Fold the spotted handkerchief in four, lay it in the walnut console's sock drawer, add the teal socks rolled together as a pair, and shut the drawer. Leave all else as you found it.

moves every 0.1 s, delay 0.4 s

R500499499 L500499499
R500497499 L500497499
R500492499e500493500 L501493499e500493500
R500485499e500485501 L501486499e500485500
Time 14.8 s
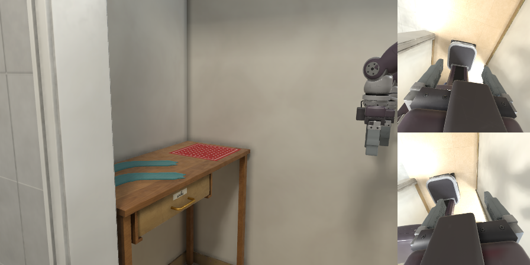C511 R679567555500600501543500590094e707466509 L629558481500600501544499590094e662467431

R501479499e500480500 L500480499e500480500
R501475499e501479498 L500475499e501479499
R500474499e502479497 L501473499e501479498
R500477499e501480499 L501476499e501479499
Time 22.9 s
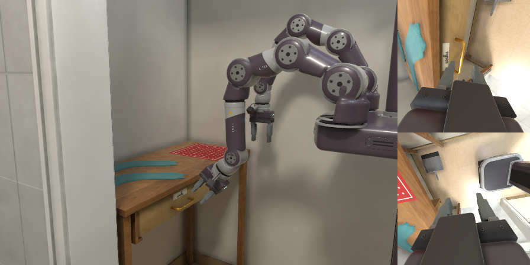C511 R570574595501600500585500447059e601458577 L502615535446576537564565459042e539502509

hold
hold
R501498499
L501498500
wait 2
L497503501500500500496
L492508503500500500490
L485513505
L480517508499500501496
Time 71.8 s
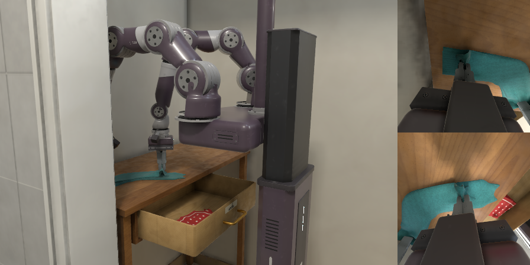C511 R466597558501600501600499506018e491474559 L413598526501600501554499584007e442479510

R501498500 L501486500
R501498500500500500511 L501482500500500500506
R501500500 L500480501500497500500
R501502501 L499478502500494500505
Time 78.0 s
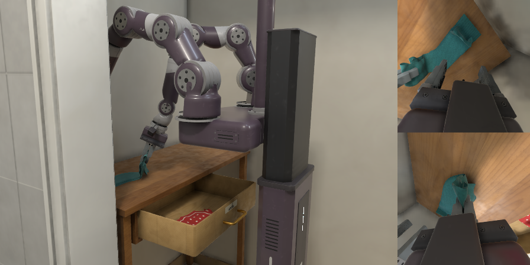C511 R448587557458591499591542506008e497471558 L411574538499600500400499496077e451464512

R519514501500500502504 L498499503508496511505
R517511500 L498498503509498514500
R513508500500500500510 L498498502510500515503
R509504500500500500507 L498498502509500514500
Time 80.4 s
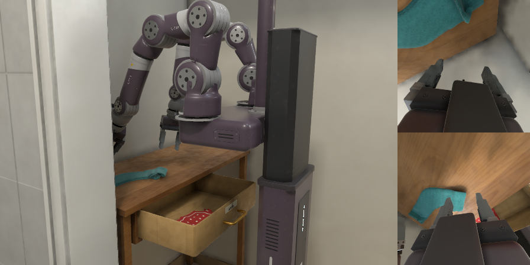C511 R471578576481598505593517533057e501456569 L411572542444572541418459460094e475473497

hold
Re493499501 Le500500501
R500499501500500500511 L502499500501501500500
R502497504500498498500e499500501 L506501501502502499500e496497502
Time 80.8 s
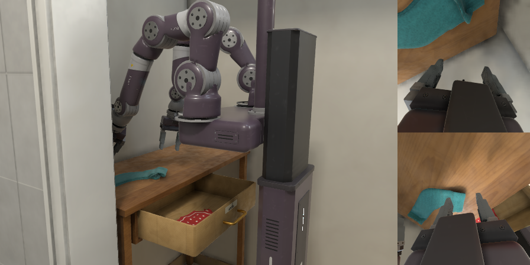C511 R471579576481598505593516533057e496455570 L411572542444573541418459460094e475473497

R503494509501495496500e502498502 L511502502503503499500e495496503
R504493512501495495500e503497503 L513502503504503498500e495497502
R503493510499495496500 L514503503504504497500e495497502
R504492511499494495508e504498504 L516503504504505497500e493498503
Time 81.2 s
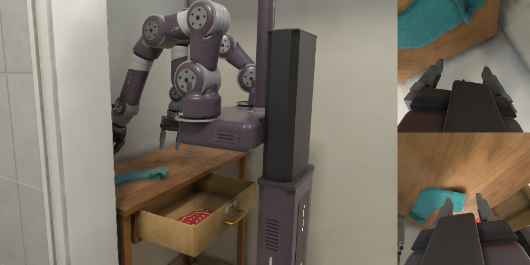C511 R471579576481598505593516533066e494455571 L411572542445572541417459461094e475473497

R506490518500491493500e504498505 L524506506507506496500e490498504
R508487525500490491504e511495514 L533508508510509495500e486501506
R506488520498492492500e510497512 L538509509511510494500e483504506
R504491512498494495500e505499507 L539509509511511493500e484508505
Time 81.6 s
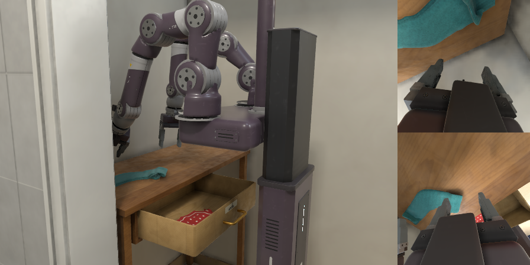C511 R472576580487599504591510540068e496453574 L416574544449572548414464463094e473471498

Re501500504 L538508509512511493500e483512505
R501499501 L538508508512511493500e484516504
L538508507511511493500
L538508507511511494500
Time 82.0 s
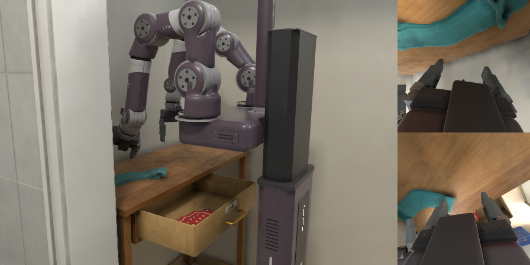C511 R474572589498600501586501551080e500451579 L429577547461568562408475469094e468471500

L536507507511510494500e487524505
L534506506510509494500e486524507
Re500501500 L526505505508507496500e492519504
L517503503506505497500e496514502
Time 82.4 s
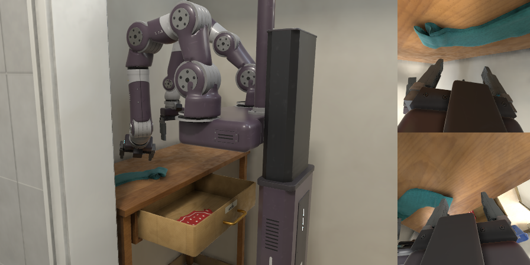C511 R475571590500600500584500554080e500450580 L445581550478560577402489482094e462478502

L509501501e497507500
Le499502500
hold
hold
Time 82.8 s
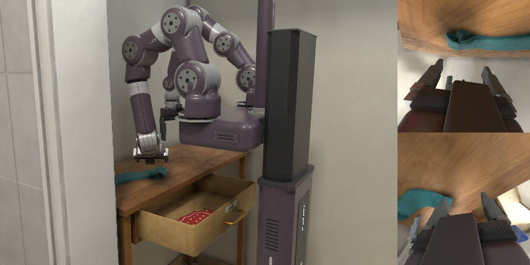C511 R475571590500600501584500554080e500450580 L459584553493550586400498493094e458487505

hold
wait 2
L500500499
hold
hold
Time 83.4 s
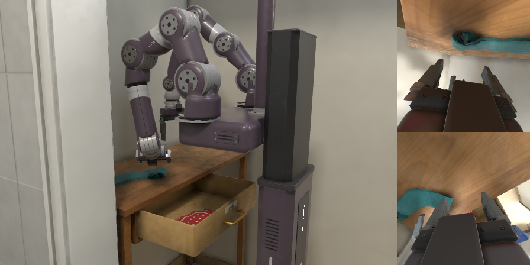C511 R475571590500600501584500554080e501450580 L461585553496548588400500495094e458489505

L501499500
hold
L501503502
L500508505501501500500
L499514510502501500500
L499519513503500500500
L499520512503499501500
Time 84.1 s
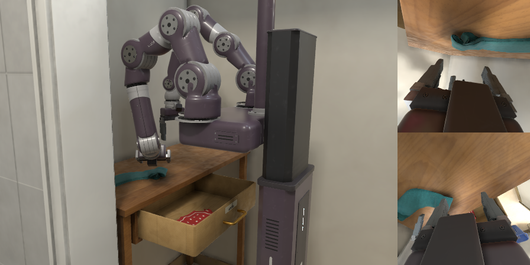C511 R475571590500600501584500554080e501450580 L461585553496547588400500495094e458489505

L499518509
L500515506501500500500
L500512503
L500509501
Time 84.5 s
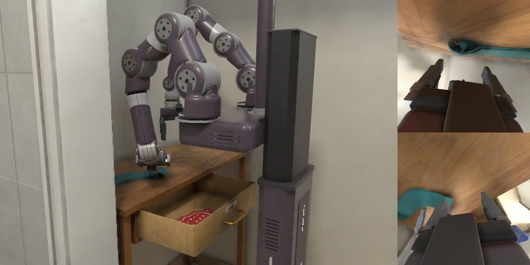C511 R475571590500600501584500554080e501450580 L460591558497545589400500496094e457497508

L501505501
L501502500
hold
hold
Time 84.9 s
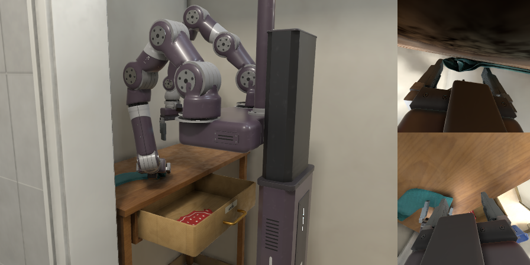C511 R475571590500600501584500554080e501450580 L460598561497543590400500496094e457505511

L498501500499500499487
L496501500499500499473
L495501500
L496501499499500499490
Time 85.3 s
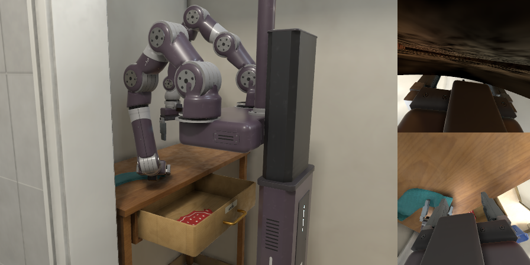C511 R475571590500600501584500554080e501451580 L460600561496542590400499496094e457507511

L495501499499500499490
L495501499500500499490
L495501499500500499490
L495501499499499499490
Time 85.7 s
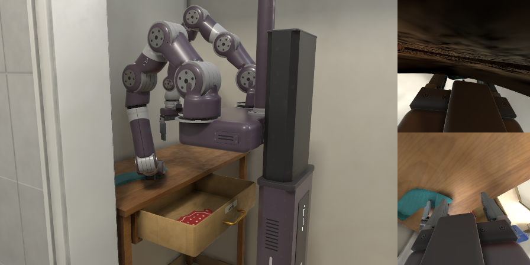C511 R475571590500600501584500554080e501451580 L457599561496543590400499496057e456506511

L494501499499499499490
L495501499499500500490
L495501499499500500490
L495501499499500499490
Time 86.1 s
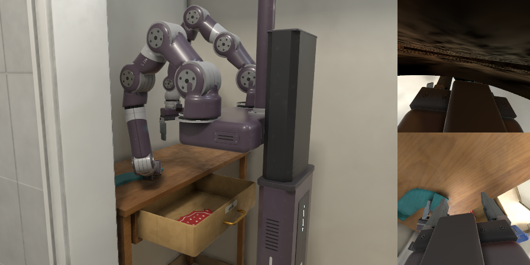C511 R475571590500600501584500554080e501451580 L455599561496542591400499496037e455506509

L494501499499500500490
L495501499499500500491
L496500500499500499491
L498499500499499499493
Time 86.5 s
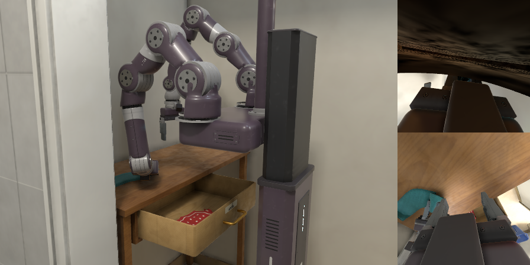C511 R475571590500600501584500554080e501451580 L453599561496542590400499496018e453506509

L498496500500499500493
L499491499500500500494
Re500500500 L499485499e496486501
Re500500500 L499482500e495483502
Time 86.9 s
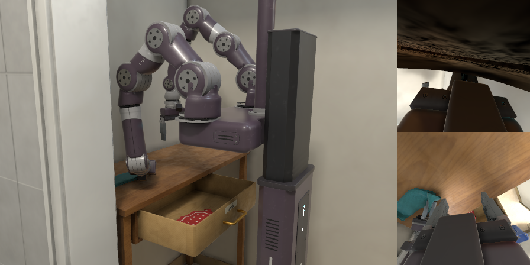C511 R475571590500600501584500554080e501451580 L451599561497543590400500496013e452506508

L500488500
hold
hold
hold
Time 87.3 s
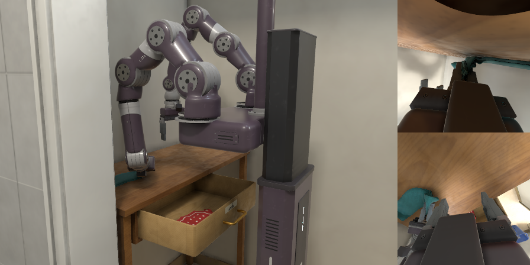C511 R475571590500600501584500554080e501450580 L450595561496543590400500496013e452502508

L498493500500504509500
L496486500501509519500
L495484500501512528500
L494484501502513536500
L493482501501511540500
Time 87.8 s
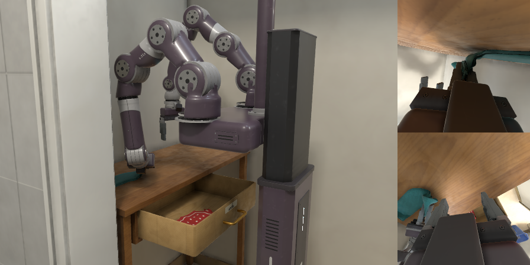C511 R475571590500600501584500554080e501450580 L449593561496543590400500496013e451499508

L491481501501508541500
L491481501499505541500
L491481501498502542500
Re500500500 L491482501495500542500e513494508
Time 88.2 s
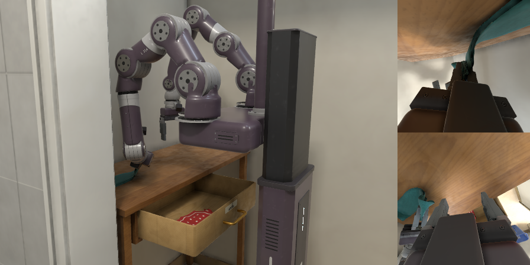C511 R475571590500600501584500554080e501450580 L447587561494540592409459511013e453495506

L491484500492497542500e511495513
Re499499501 L492487499489496542500e513497516
Re501500500 L493489499487495541500e513500520
L494492499483495540500e516502520
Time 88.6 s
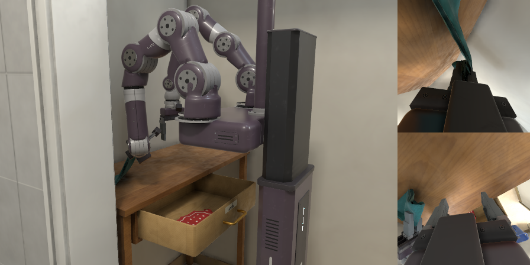C511 R475571590500600501584500554080e501450580 L443579562478532592452414519013e459491505

L496495498479495539500e519502519
R499498500500499500500 L498498498476496537500
R496498501500499500503 L498500498474498534500
R493497503500498500500 L499500498472500533500
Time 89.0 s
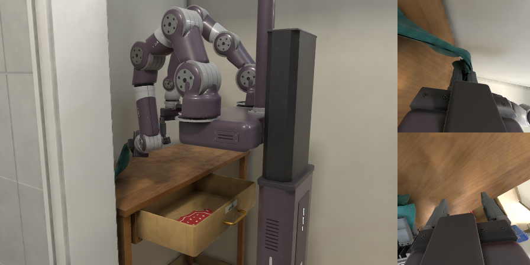C511 R475571590500600501584500554080e501451580 L439573561455526586510406533013e464489512

R490496504500497500500 L499500498471502532500
R488495505500497500500 L500499499470505531500
R487495505500497500503 L500499499469508531500
R487495504500497500500 L501500499469509530500
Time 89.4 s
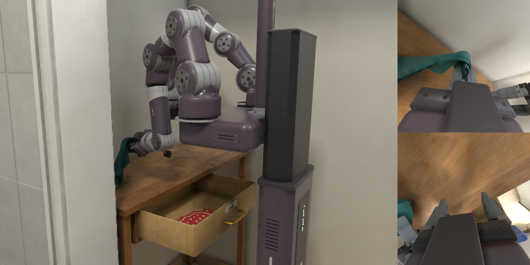C511 R474571590500600501584500554083e501451580 L437572561437523574552442562012e472490519

R487495504501497500500 L501500499469510530500
R487495505501497500500 L501500500469510531500
R488495505500497500503 L501500500469510531500
R488495505500497501500 L501500503469510531500
